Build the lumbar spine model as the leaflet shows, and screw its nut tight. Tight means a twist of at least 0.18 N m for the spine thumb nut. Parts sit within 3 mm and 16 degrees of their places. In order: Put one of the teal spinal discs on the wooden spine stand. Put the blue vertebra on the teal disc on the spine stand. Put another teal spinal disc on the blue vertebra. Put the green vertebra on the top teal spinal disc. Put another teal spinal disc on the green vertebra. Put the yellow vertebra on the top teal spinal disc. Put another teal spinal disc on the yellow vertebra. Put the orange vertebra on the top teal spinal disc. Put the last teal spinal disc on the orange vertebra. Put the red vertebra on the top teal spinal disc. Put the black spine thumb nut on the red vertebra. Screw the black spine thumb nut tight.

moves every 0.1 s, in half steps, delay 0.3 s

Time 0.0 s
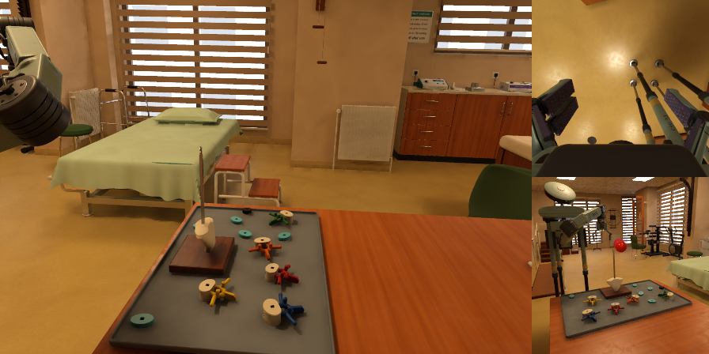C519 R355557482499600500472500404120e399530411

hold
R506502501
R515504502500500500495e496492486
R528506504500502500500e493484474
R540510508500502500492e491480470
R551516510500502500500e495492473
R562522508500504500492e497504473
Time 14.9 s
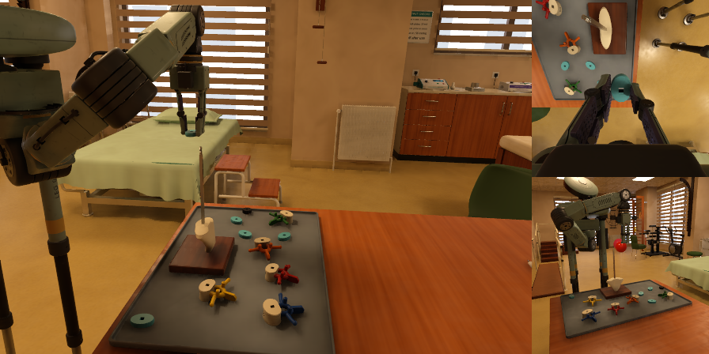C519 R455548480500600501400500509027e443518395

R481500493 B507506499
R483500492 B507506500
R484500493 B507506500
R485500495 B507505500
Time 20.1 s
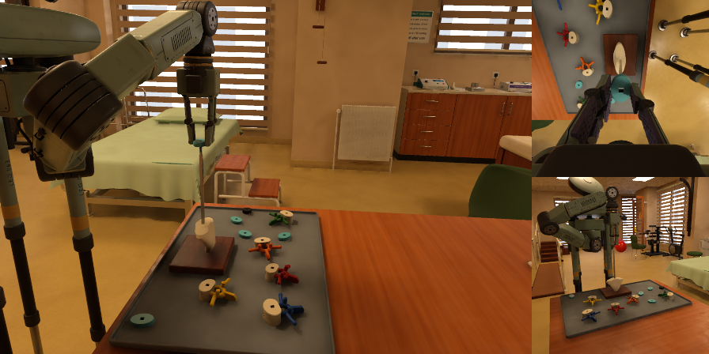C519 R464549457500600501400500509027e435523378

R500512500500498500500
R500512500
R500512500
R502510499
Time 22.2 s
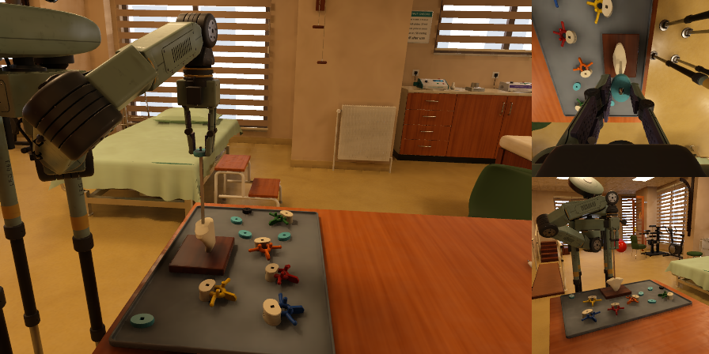C519 R464555457500600501400500508027e435526377

hold
R499504498
R499506498
R499510498
R501514497
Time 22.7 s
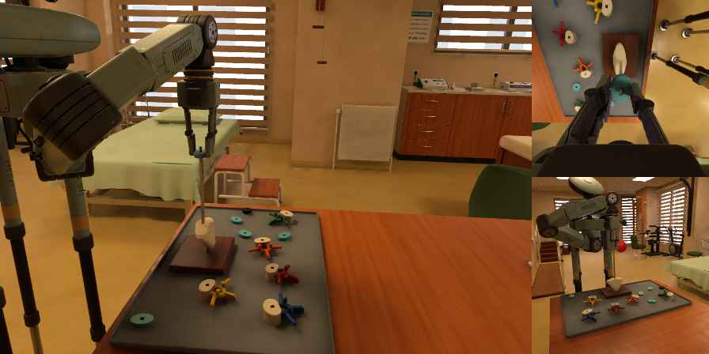C519 R464555457500600501400500508027e435526377

R501518497
R501520497
R499524498
R499526498
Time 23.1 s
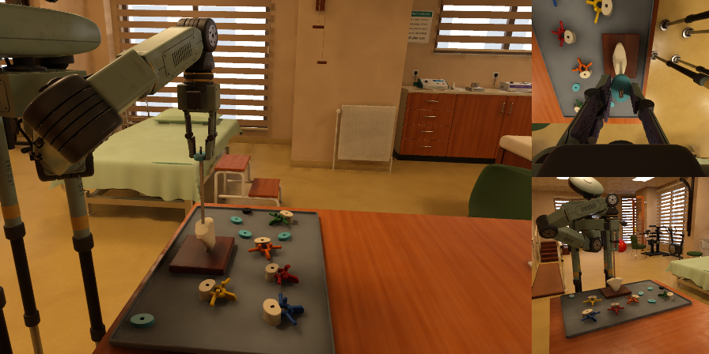C519 R464557457500600501400500508027e435527376

R499526498
R499524498
R499524498e491500494
R499524498e485490495
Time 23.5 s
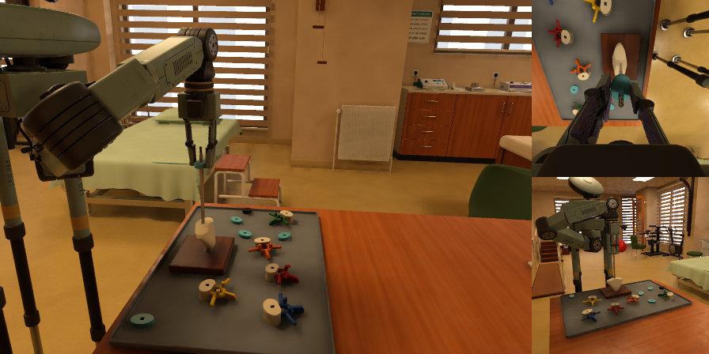C519 R464562457500600501400500508027e435529375

R499524498e483488496
R501524497e486490497
R501522497
R501520497
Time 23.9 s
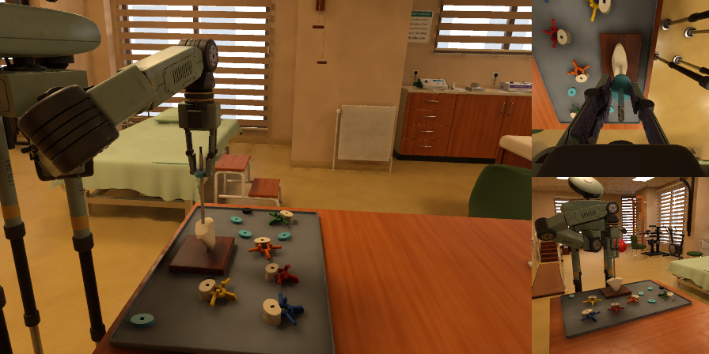C519 R464568457500600501400500508027e434530374

R501518497
R499514498
R499510498
R502508499
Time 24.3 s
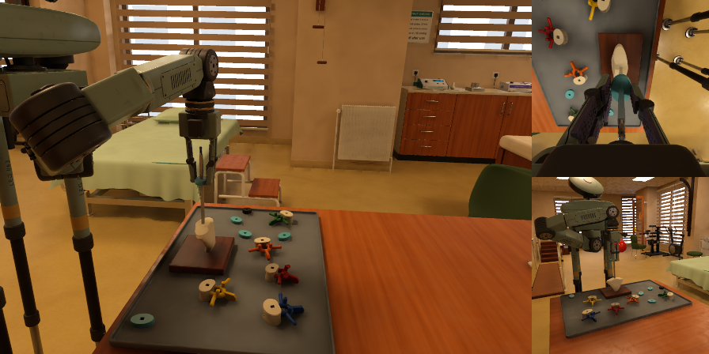C519 R464572456500600501400500508027e432529373

hold
hold
hold
R500500500500500500518
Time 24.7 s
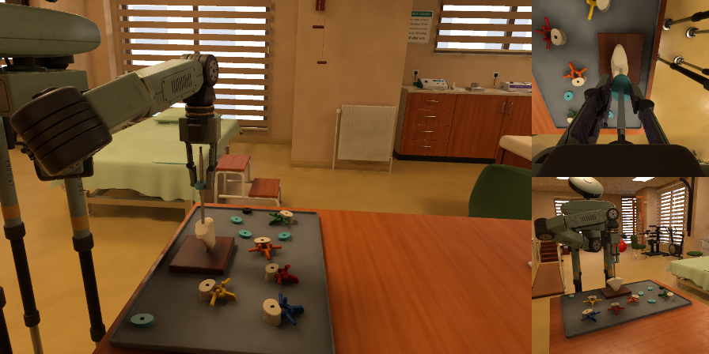C519 R464575456500600501400500508027e432530373

hold
hold
R500500500
hold
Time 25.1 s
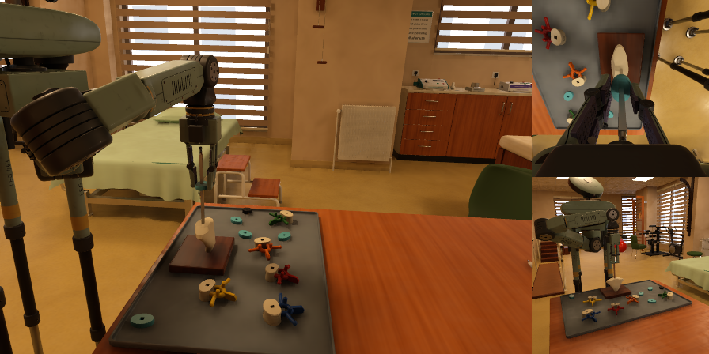C519 R464575456500600501400500508029e432530373

hold
hold
hold
R498496489500498500500
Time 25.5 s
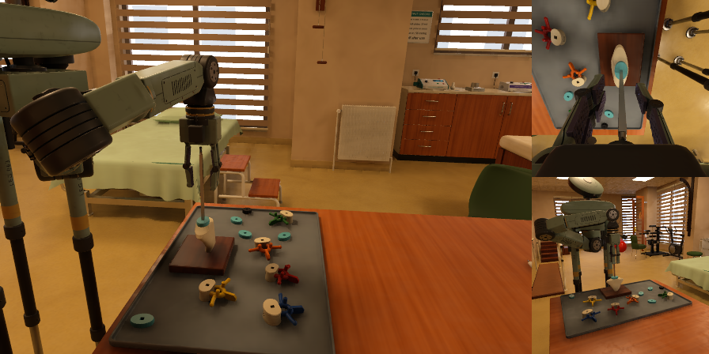C519 R464575456500600501400500508045e432530373

R496492479500494500503
R497488464500490500500
R497486454500486500504e458506479
R504482446500478500500e448498478
R509482443498472501500e446488482
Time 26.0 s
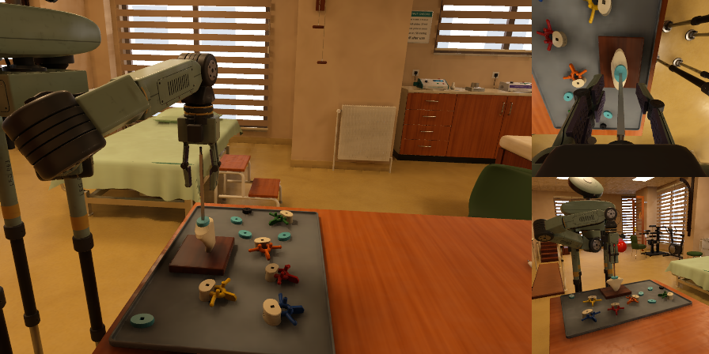C519 R463574453500600501400500505048e431531372

R514490447498468501500e450488484
R517498456500466500504e463494490
R522504463500466500500e481506493
R524506466499466498500e490506495
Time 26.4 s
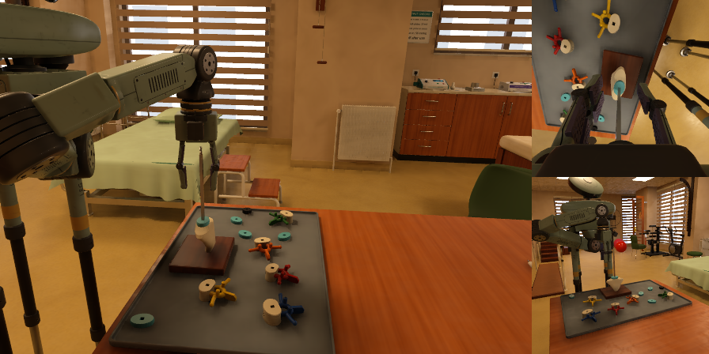C519 R465570441499600501401499487051e420532367

R524508471499464498500e490496499
R524508474500464500500e488490500
R524508474500466500500e496504498
R522510475499466498504e501518494
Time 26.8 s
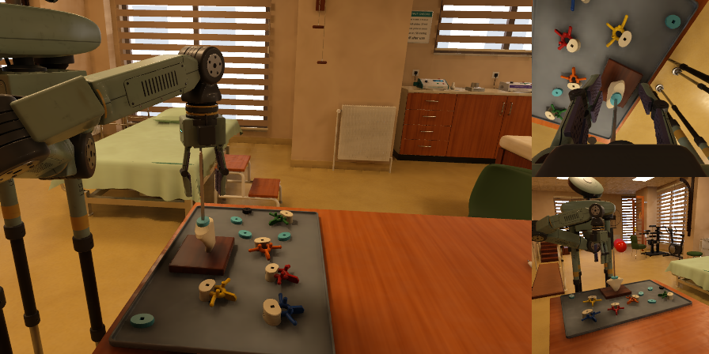C519 R469571433499600501408500461055e415532365

R523514476499466498500e501510497
R527514476499464498505e498498501
R527510476499466498500e503502501
R527508476500466500500e509512499
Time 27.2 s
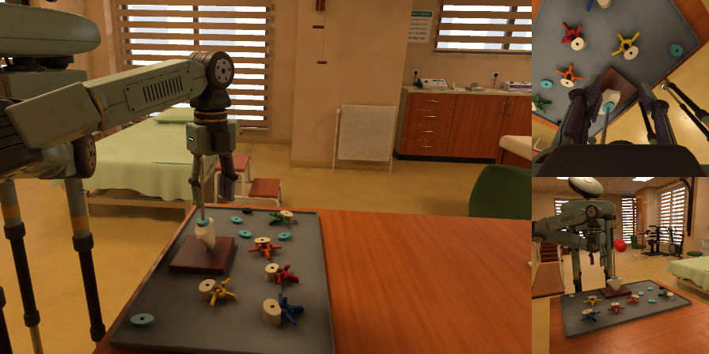C519 R474573427499600501421500438058e413533364

R526508477500464500500e506502501
R527508476499464498500e499492503
R526510474499466498500e503502501
R528514473500466500503e509514499
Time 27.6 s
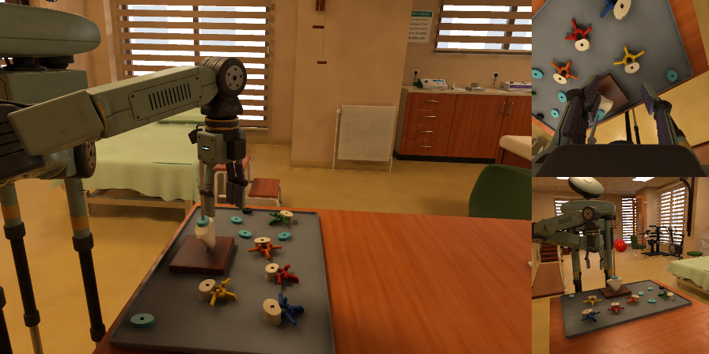C519 R481576422499600501441500419060e414535364

R530518472500466500500e511518498
R526518474499466498504e507508500
R529522475499464498500e509512499
R531526474500466500500e513520499
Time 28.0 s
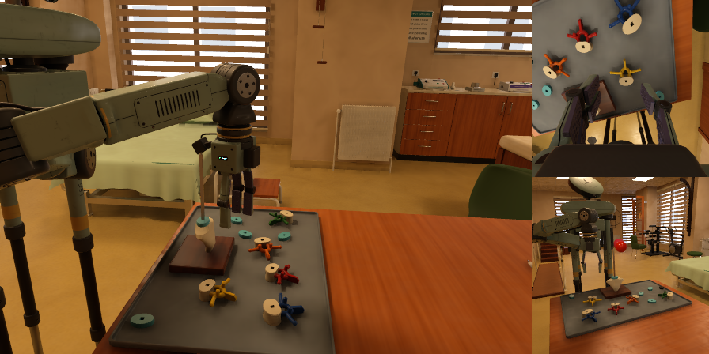C519 R487578416499600500464500407062e415535364

R531536474500466500500
R529546475499466498500
R530556476499468498500
R532562475499472498500
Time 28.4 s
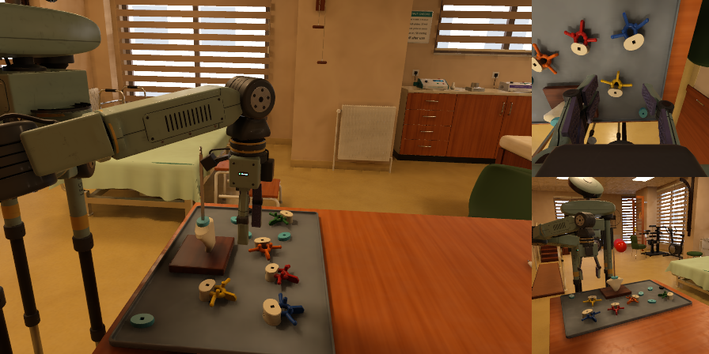C519 R493584410499600500490500400064e418539364

R528562478499476498500
R525558480499480498500
R520550483500484500500
R518542487500488500500
